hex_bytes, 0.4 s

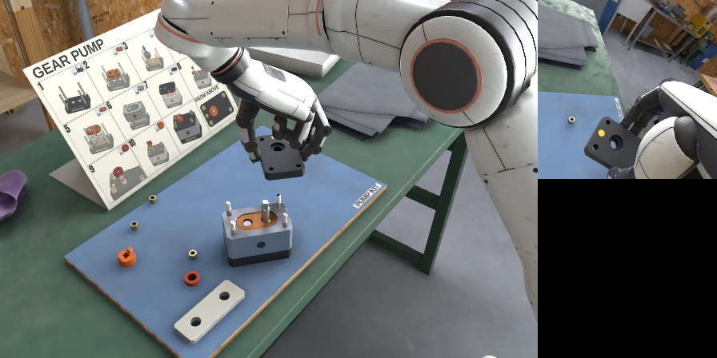R 16 553 739, 0 100 0, 98 0 19, 64, tips 20 24 177, 34 110 178, 9 110 178, -14 61 80, -31 60 72. Base. Camera 708, 0 64 77, 100 0 0

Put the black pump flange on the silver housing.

72C7AB7D47EE7FABBBA3E800800800800800800800800800800800800800800800800800800
